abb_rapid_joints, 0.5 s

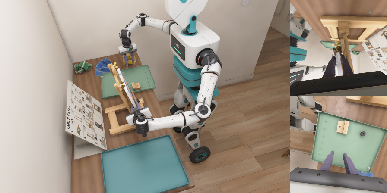R joints 92 60 -86 113 94 -95 -36, 416 -270 138, 0 0 -100, 100 -1 0, 39. L joints 60 51 -53 65 -45 90 -72, 512 212 178, -10 -92 -38, 98 -1 -22, 24. Torso joints 386. Base. Camera 649 1043 1042, -17 -70 -69, -95 31 -9
T_ROB_R: MoveAbsJ [92.4,59.8,-86.1,113.2,93.6,-94.9,-35.6], vmax, fine, tool0;
T_ROB_R: g_MoveTo 39.5;
T_ROB_L: MoveAbsJ [60.0,50.6,-52.8,65.2,-45.0,89.7,-72.4], vmax, fine, tool0;
T_ROB_L: g_MoveTo 24.5;
Set_torso [386.1];
Set_base [0.0,0.0,0.0];

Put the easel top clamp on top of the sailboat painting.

T_ROB_L: MoveAbsJ [62.1,50.9,-52.3,60.8,-44.9,94.2,-73.3], vmax, fine, tool0;
Set_base [-0.3,0.0,0.0];
